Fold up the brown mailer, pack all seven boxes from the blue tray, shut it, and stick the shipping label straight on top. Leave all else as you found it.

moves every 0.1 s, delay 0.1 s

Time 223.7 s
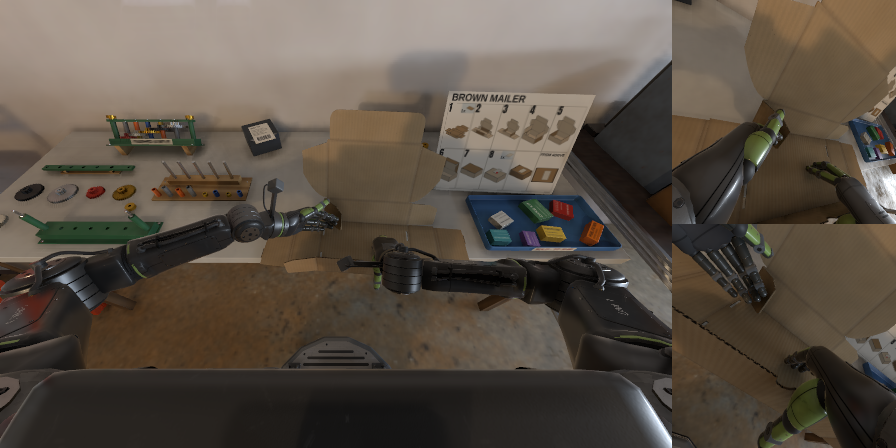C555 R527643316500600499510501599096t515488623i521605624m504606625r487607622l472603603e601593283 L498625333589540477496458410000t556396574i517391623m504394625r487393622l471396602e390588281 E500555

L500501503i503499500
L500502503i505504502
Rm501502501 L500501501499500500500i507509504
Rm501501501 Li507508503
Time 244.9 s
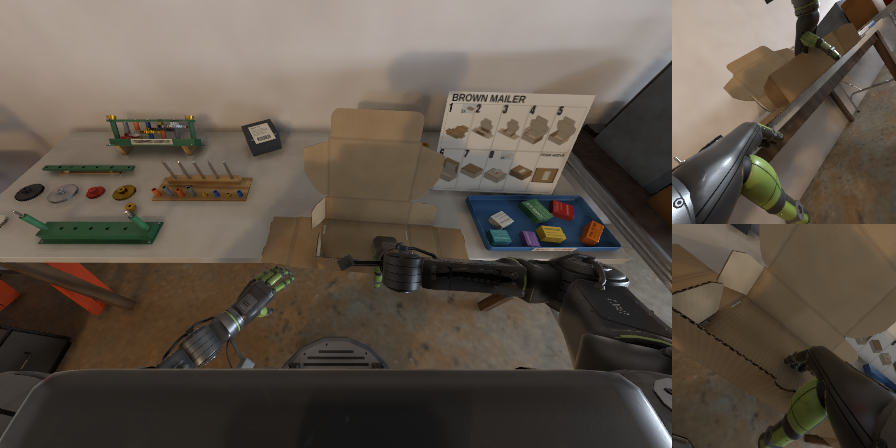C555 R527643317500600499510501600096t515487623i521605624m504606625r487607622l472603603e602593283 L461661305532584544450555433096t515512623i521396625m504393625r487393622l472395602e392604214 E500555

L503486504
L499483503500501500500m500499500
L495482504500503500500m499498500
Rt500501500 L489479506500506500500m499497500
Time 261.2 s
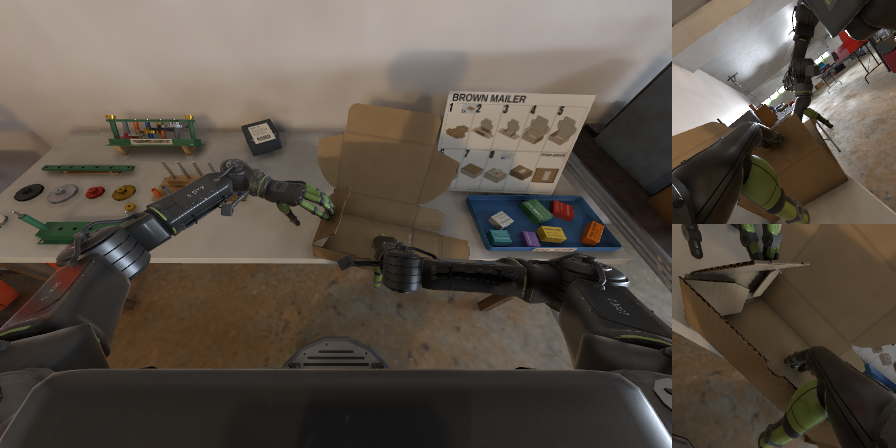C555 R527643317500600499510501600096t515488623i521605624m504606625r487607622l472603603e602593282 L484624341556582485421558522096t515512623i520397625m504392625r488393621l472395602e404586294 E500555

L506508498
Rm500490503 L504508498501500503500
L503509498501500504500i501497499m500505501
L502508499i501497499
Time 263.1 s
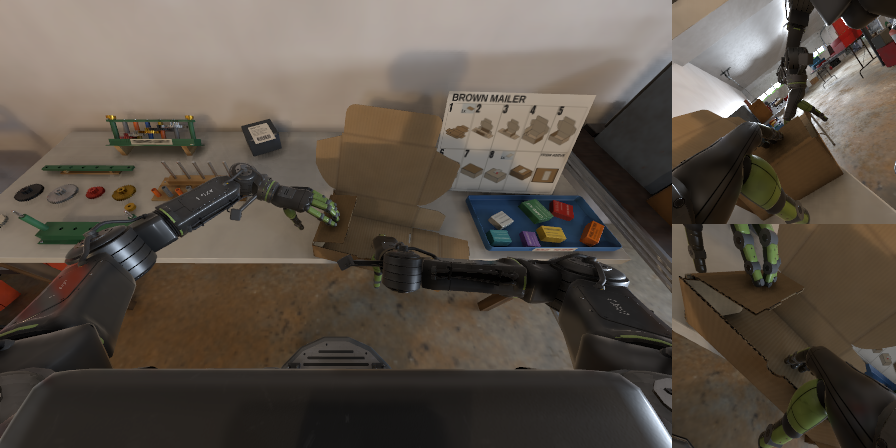C555 R527643317500600499510501600096t515488623i521605624m504606625r487607622l472603603e601593282 L486629341552584486419554523096t515512623i522394624m504392625r488393621l472395602e405587294 E500555

Li500499499
Lm501512502
Li499499499m501513502
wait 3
Lm500513502
hold
hold
Li500497498
Rm499489502
Li500496498m501513502
hold
Li500495497
hold
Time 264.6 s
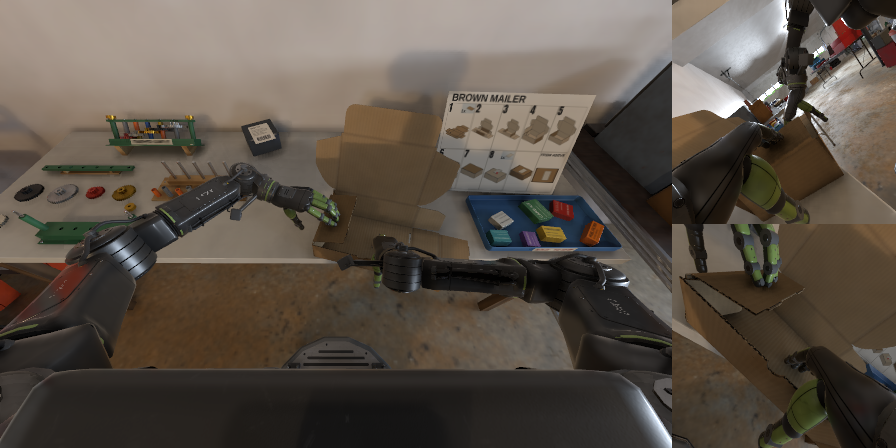C555 R527643317500600499510501600096t515488623i521605624m504607625r487607622l472603603e601593282 L486629340552584486419554523096t515512623i521394624m504393625r488393621l472395602e405587295 E500555

Rm500489502 Li501494497m501514502
Li501497499
L499504499500500503500i500499500
Li500501500
hold
L499505500
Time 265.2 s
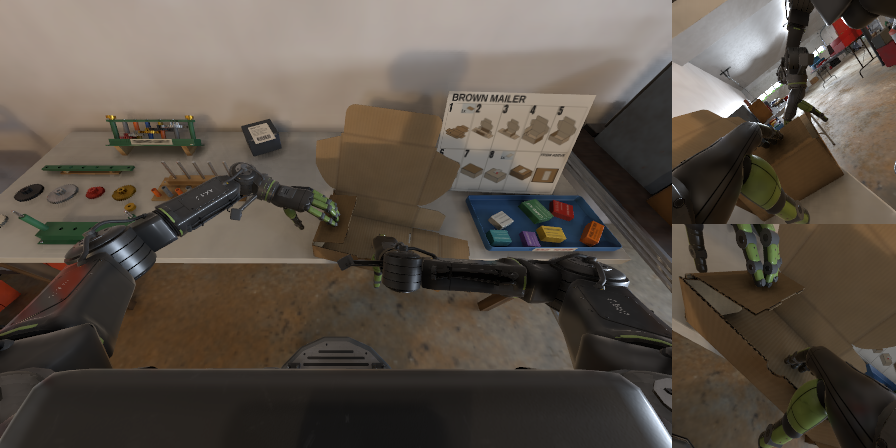C555 R527643317500600499510501600096t515488623i521605624m504607625r487607622l472603603e601593282 L486629341552585486419553523096t515512623i521395624m504393625r488393621l472395602e405587295 E500555

hold
hold
L499505499
Rm500489503
hold
Lm500515502
hold
hold
hold
hold
hold
Rm500488502
hold
hold
hold
Lm500515502
Rm499488503
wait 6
Rm500488502
hold
hold
hold
hold
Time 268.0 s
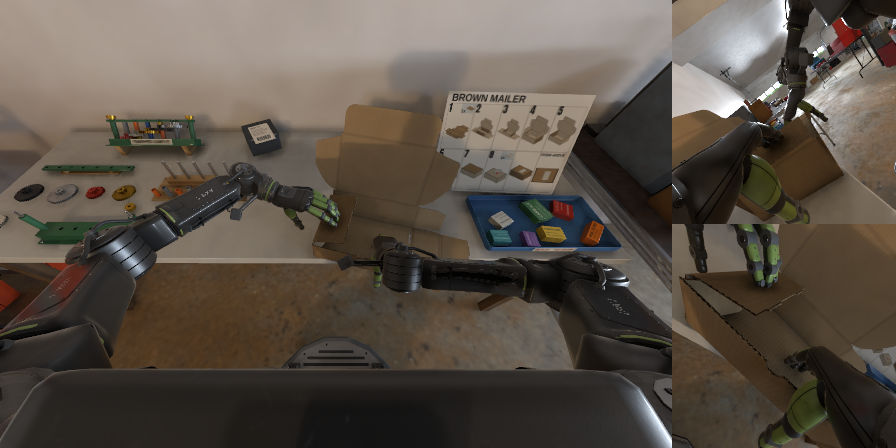C555 R527643317500600499510501600096t515488623i521605624m504606625r487607622l472603603e601593283 L486629341552584486419554523096t515512623i521394624m504394625r488393621l472395602e405587295 E500555

hold
hold
hold
Lm500516501
hold
hold
hold
Lm501515502
Lm501514502
hold
hold
hold
hold
Lm500514502
hold
hold
hold
hold
Lm500513502
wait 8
Rm500489503
hold
hold
hold
Lm501513501
hold
Rm500488502
hold
hold
hold
Lm500512502
hold
hold
hold
hold
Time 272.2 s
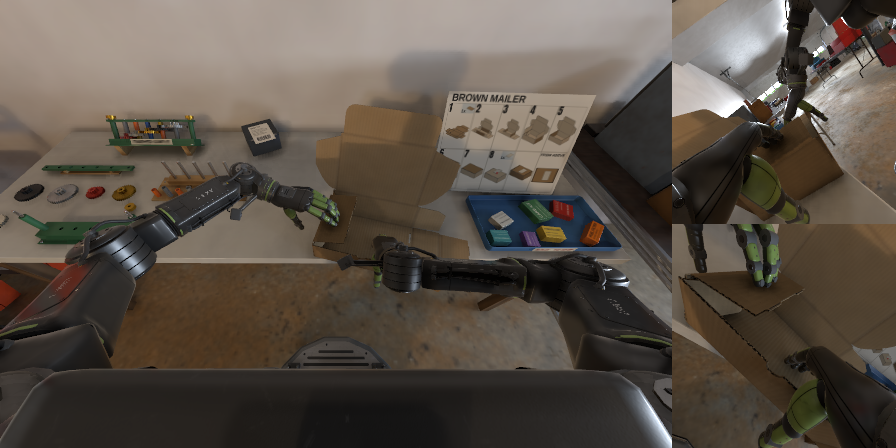C555 R527643317500600499510501600096t515488623i521605624m504606625r487607622l472603603e602593283 L486629341552585486419553523096t515512623i521394624m504394625r488393621l472395602e405587295 E500555

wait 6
Rm499489502
hold
hold
R501494496
R501479496
R501463500m500498500
R500455501m501508499e499483515
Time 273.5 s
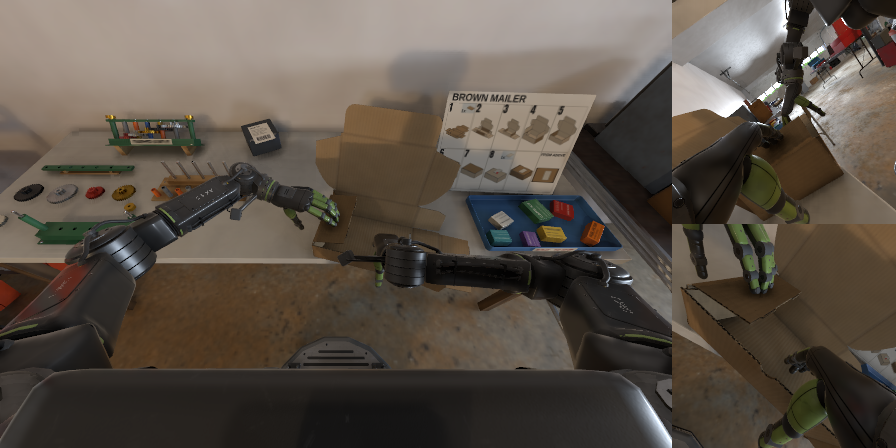C555 R527635316500600496510504599096t515488623i521605624m503596627r487607622l472603603e602590284 L486629340552584486419554523096t515512623i521394624m504394625r488393621l472395602e405587294 E500555

R500453505500499500500m501509498e499480517
R501455510501498500500m500507499e499480515
R502457516503497500500m500503499e501479513
R502459521504497500500e502478511
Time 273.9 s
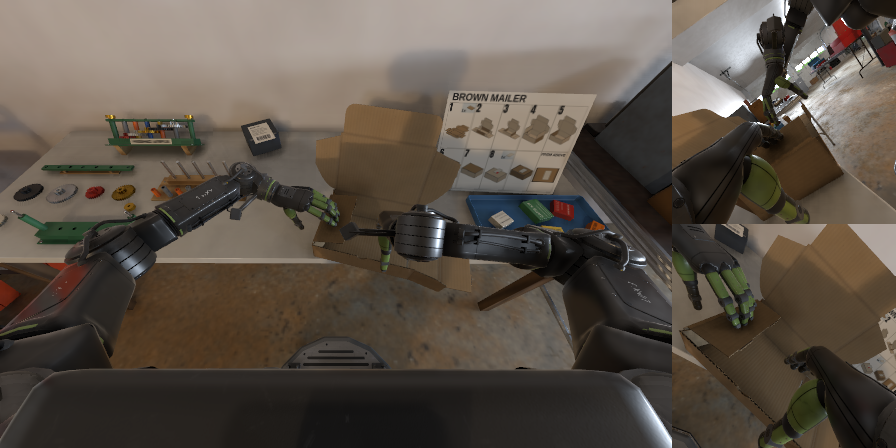C555 R528615321500600498507502600096t515488623i521605624m504606625r487607622l472603603e602581291 L486628340552584486419554523096t515512623i521394624m504394625r488393621l472395602e405587294 E500555

R503460523504496500500
R503461525505496500500
R502461526505496500500
R502462526505496500500
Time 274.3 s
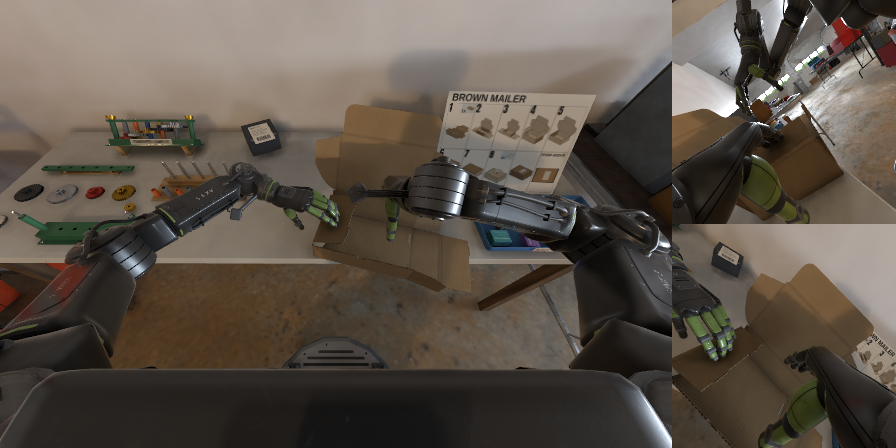C555 R529598332500600504501496600096t515488623i521605624m504606625r487607622l472603603e602572294 L486629340552585486419553523096t515512623i521394624m504394625r488393621l472395602e405587294 E500555

R503461526506496500500
R504462526506496500500
R504462527506495500500
R504463527506495501500e500481504 Lm499512501
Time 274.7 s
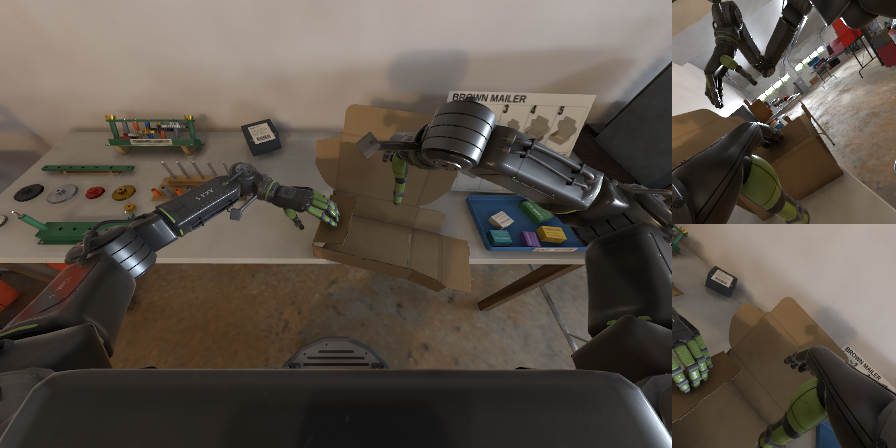C555 R530582344499599513494487599096t515488623i521605624m504606625r487607622l472603603e602564297 L486629340552585486419553523096t515512623i521394624m504394625r488393621l472395602e405587294 E500555

R504465529505496501500e500482504
R505468532505497500500
R506474536504497500500
R507483539503498500500 Lm500511502
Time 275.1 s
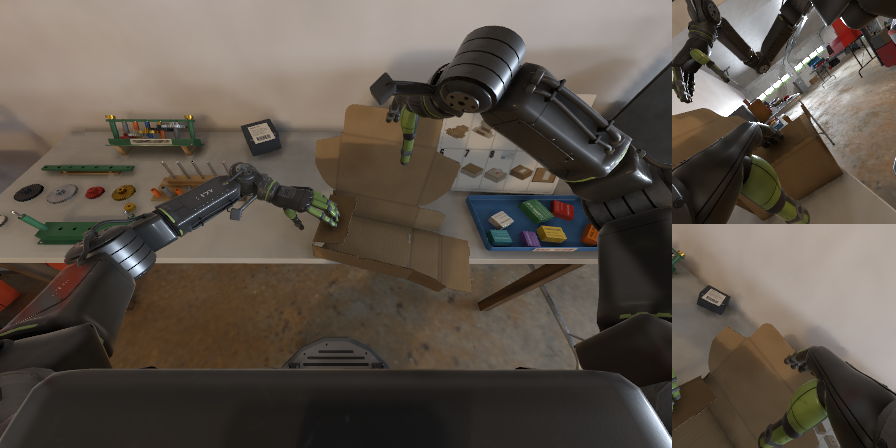C555 R533568359498598519489481598096t515488623i521605624m504606625r487607622l472603603e601557299 L486629340551585486419553523096t515512623i521394624m504395625r488393621l472395602e405587294 E500555

R507493542
R506503541
R505518528 Lm500511502
R503529512
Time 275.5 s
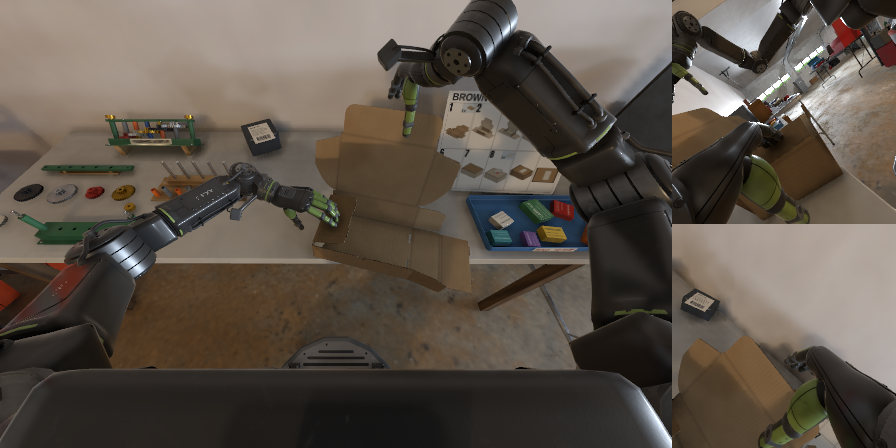C555 R535569375498598519488480597096t515488623i521605624m504606625r487607622l472603603e597558301 L486629340551585486419553523096t515512623i521394624m504394625r488393621l472395602e405587294 E500555

R501529501 Lm499511502
R500522497
R500513497e504504496
Lm499510501
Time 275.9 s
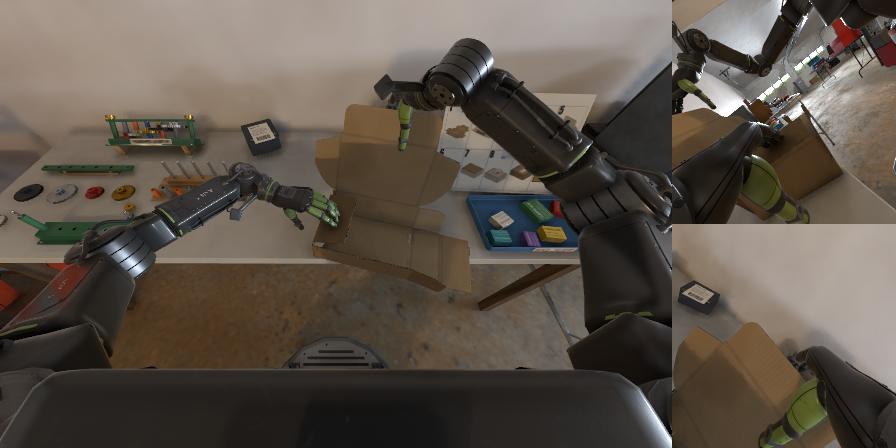C555 R536580375498598520488480597096t515488623i521605624m504606625r487607622l472603603e599563300 L486629340551585486419553523096t515512623i521394624m504395626r488393621l472395602e405587294 E500555

hold
Lm500509501
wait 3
R499498500 Lm500509501
hold
Lm500508501
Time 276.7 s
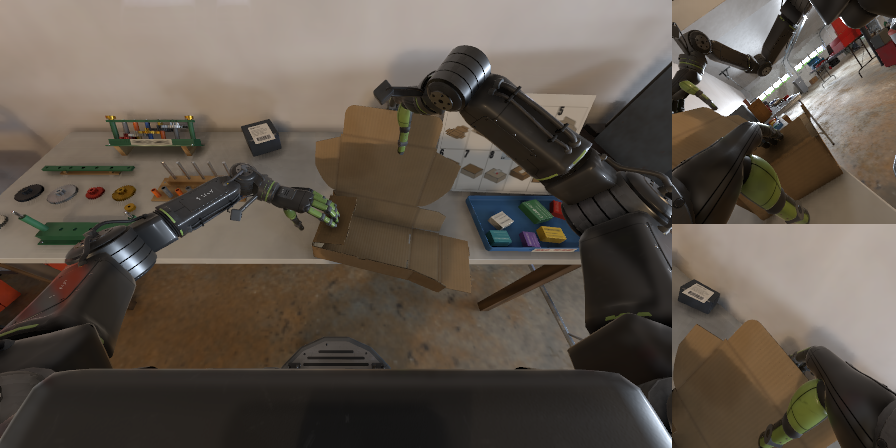C555 R535580375498598520488480597096t515488623i521605624m504606625r487607622l472603603e599563300 L486629340551585486419553523096t515512623i521394624m504394625r488393621l472395602e405587294 E500555

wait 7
Lm499508502
hold
hold
R500499499 Lm500508501
hold
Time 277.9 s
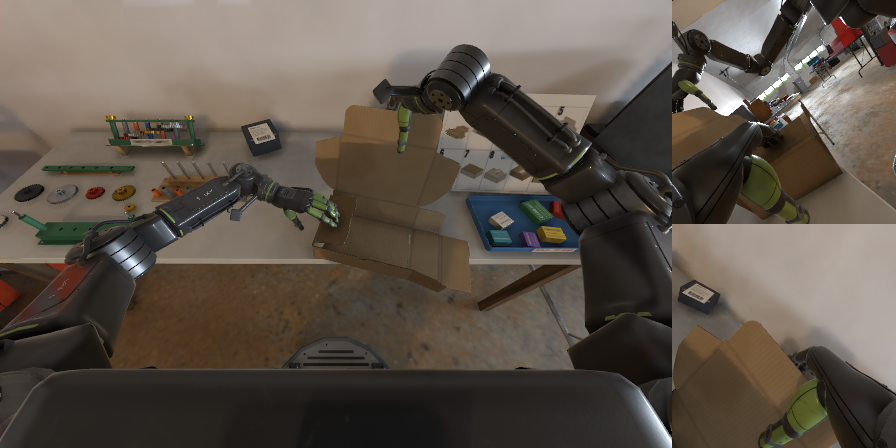C555 R535580375498598520488480597096t515488623i521605624m504606625r487607622l472603603e599563300 L486630340551585486418553523096t515512623i521394624m504394625r488393621l472395602e405587294 E500555

hold
R497496487 L498502499
R494494475 L497501499m500507501
R492493471 L497501500
R492493471 L497500500
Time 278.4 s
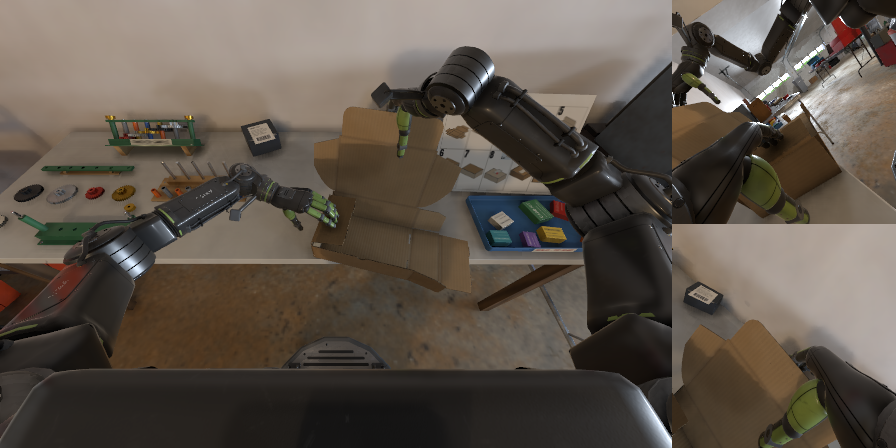C555 R533578367498598520488479597096t515488623i521606624m504606625r487607622l472603603e600563298 L485630340550585486418552523096t515512623i521394624m504396626r488393621l472395602e404587294 E500555

R493493472
R493493473 Lm500504501
R493495476 Lm500503501
R494498478 Lm500502501
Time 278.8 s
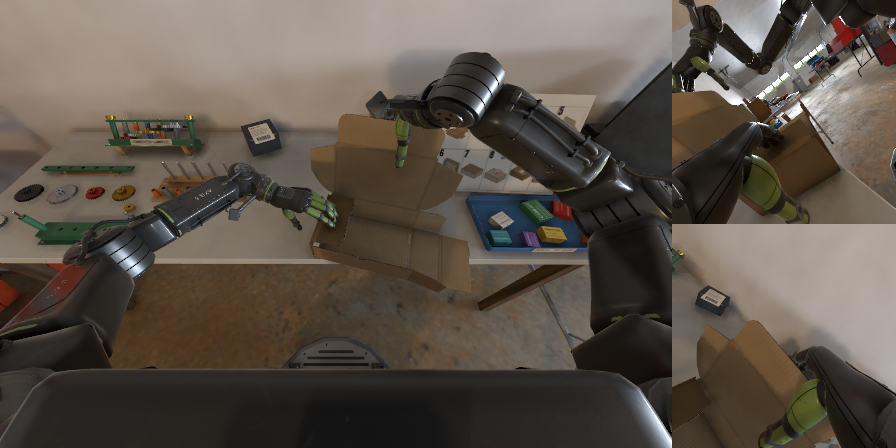C555 R530576356498598521489479597096t515488623i521606624m504606625r487607622l472603603e601563298 L485630340550585486418552523096t515512623i521394624m504397626r488393621l472395602e404587294 E500555

R494499479
R494499479 Lm500502500
R494498479e501497501 L500499499m500502500
R495498480 Lm500501500
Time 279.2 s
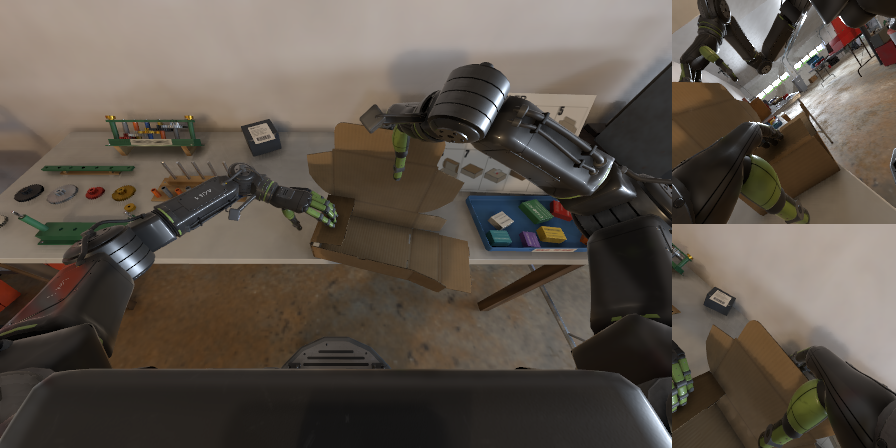C555 R528575347498598520488479597096t515488623i521606624m504606625r487607622l472603603e601562298 L485630340550585486418552523096t515512623i521394624m504395626r488393621l472395602e404587294 E500555

R497498487500500500500
hold
Lm500501500
hold
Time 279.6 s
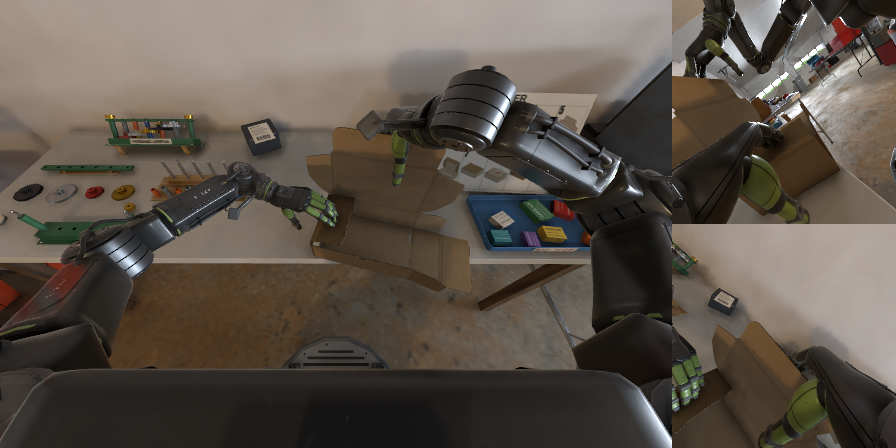C555 R527575344498598521489479597096t515488623i521606624m504606625r487607622l472603603e601561298 L484629340550585486418552523096t515512623i521394624m504395626r488393621l472395602e404586294 E500555

Ri500501500 Lm500501500
hold
Ri499500500 Lm500501500
Lm501500500
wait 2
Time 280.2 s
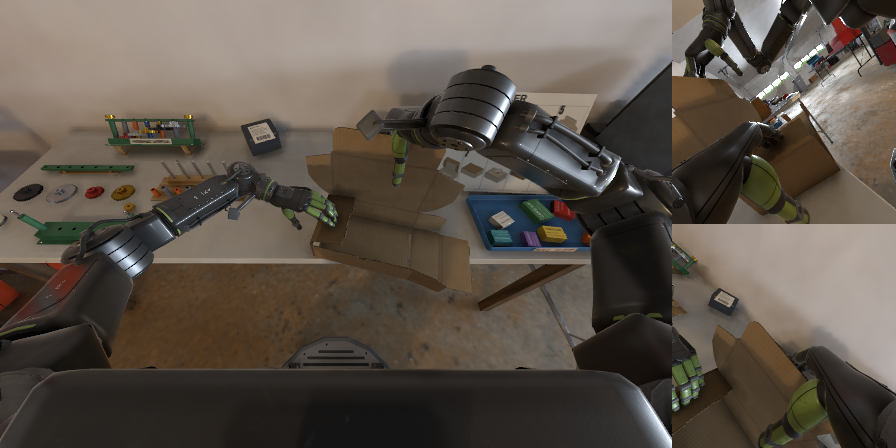C555 R527575344498598520488480597096t515488623i521606624m504606625r487607622l472603603e601561298 L485629340550585486418552523096t515512623i521394624m504394625r488393621l472395602e404586294 E500555

hold
Ri501500500
hold
Lm500501501
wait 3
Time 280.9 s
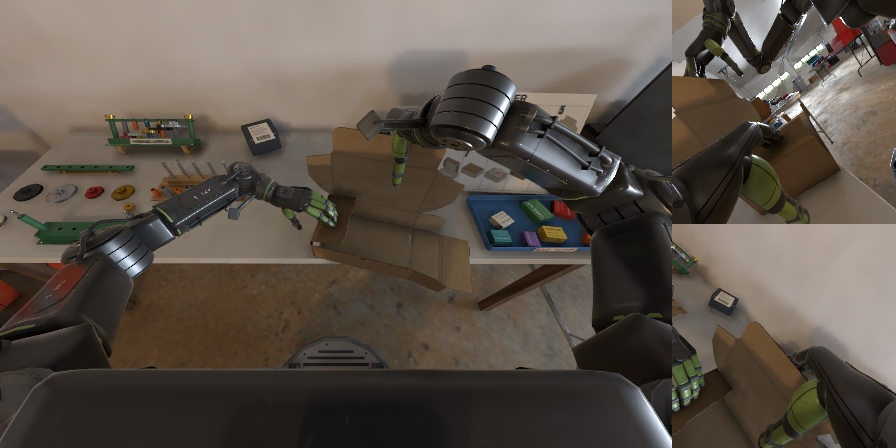C555 R527575344498598520488479597096t515488623i521604625m504606625r487607622l472603603e601561298 L485629340550585486418552523096t515512623i521394624m504393625r488393621l472395602e404586294 E500555

Ri500502499 Lm500501500
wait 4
Ri500504499
hold
hold
Ri500499500
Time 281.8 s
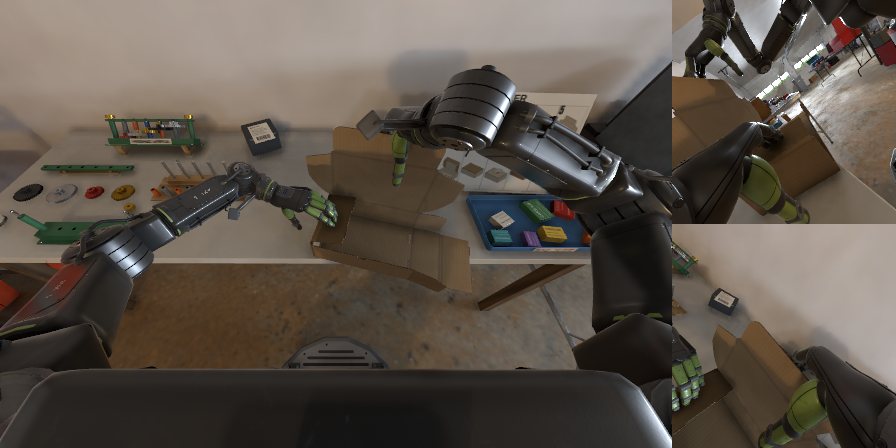C555 R527575344498598520488480597096t515488623i521607624m504606625r487607622l472603603e601561298 L485629340550585486418552523096t515512623i521394624m504393625r488393621l472395602e404586294 E500555

hold
hold
hold
hold
Lm500502500
hold
hold
hold
hold
hold
Lm500503501
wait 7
R501499502 L500503499501500502500
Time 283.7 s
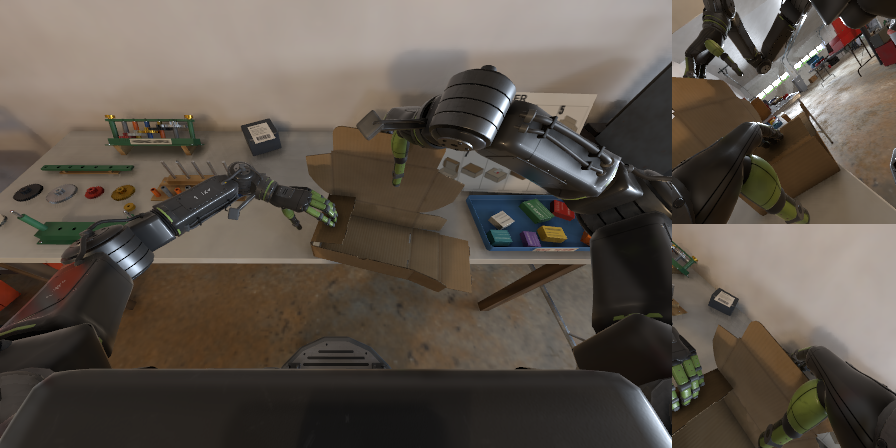C555 R527575344498598520488480597096t515488623i521606624m504606625r487607622l472603603e601561298 L485629340550585486418552523096t515512623i521394624m504393625r488393621l472395602e404586294 E500555

R502499504 L500505499501500504500
R502499505 L500506499502499506500
R501499505 L501506499502499507500i500501501m500504501
R500499503 L501506499502500507500i500502501
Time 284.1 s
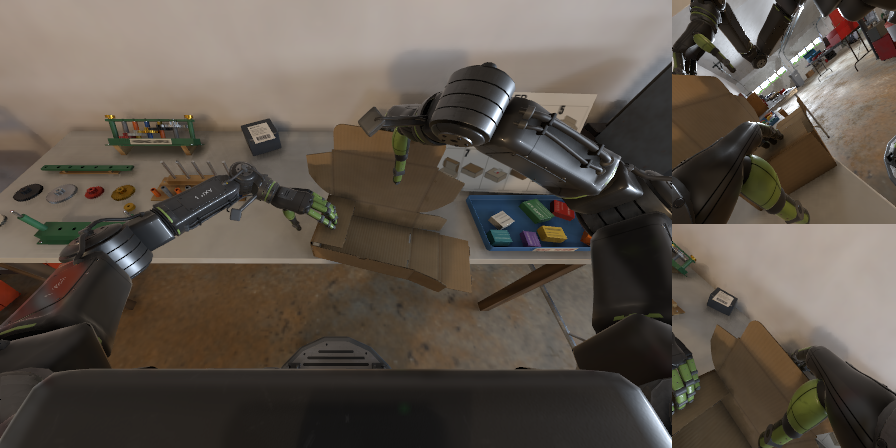C555 R528575346498598520488480597096t515488623i521606624m504606625r487607622l472603603e602561298 L484632340544589488414545523096t515512623i521394624m504393625r488393621l472395602e404585294 E500555

R500499501 L501506500502500507500i500501500
L500505500502500507500
L499504499502500506500
L498505499501500505500i499502501
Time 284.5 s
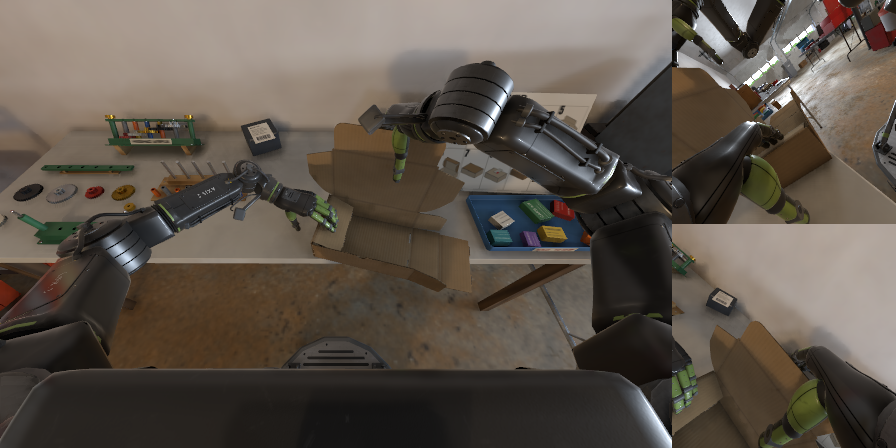C555 R528575347498598520488480597096t515488623i521606624m504606625r487607622l472603603e601561298 L484634341536593491410537525096t515512623i521394624m504394625r488393621l472395602e404583295 E500555

L498505500501500505500i499503501
Li500502500
hold
Li500504501
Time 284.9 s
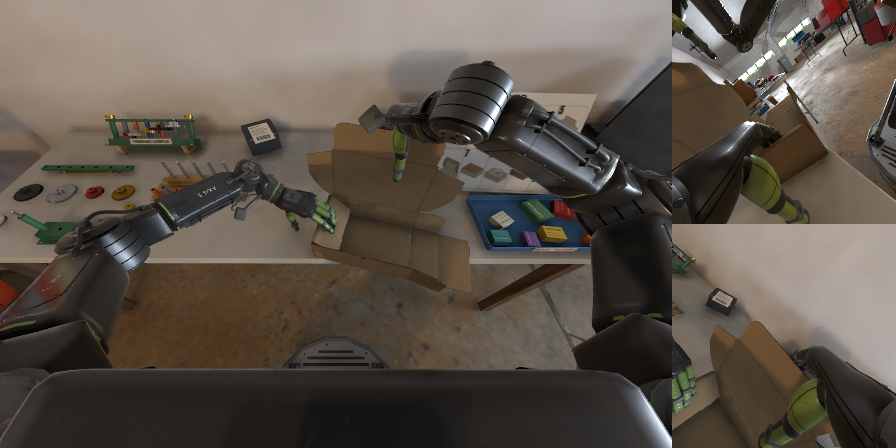C555 R528575347498598520488480597096t515488623i521606624m504606625r487607622l472603603e601561298 L483635341532594491409534525096t515512623i521395624m504394625r488393621l472395602e404583296 E500555

Li499506502
Li499508503m499502500
Li499510503
hold
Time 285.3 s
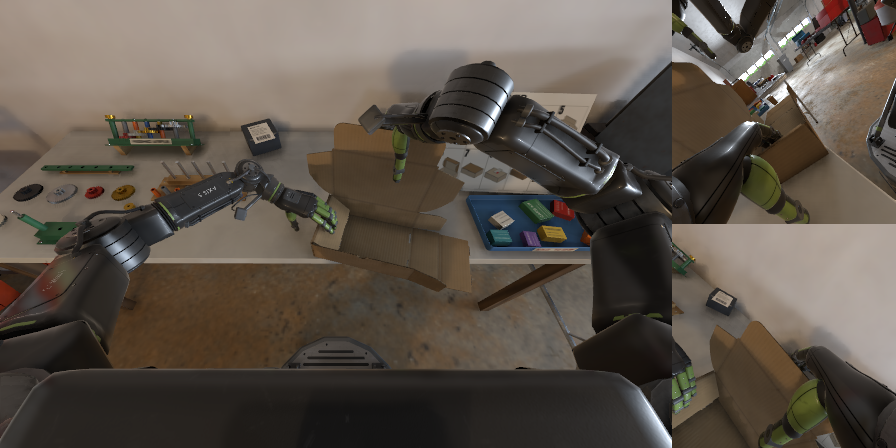C555 R528575347498598520488479597096t515488623i521606624m504606625r487607622l472603603e601561298 L484635341532594491409533525096t515512623i521397625m503395625r488393621l472395602e404583296 E500555

R500499499
Li500507502m501499500
Li500508502m501498500
hold
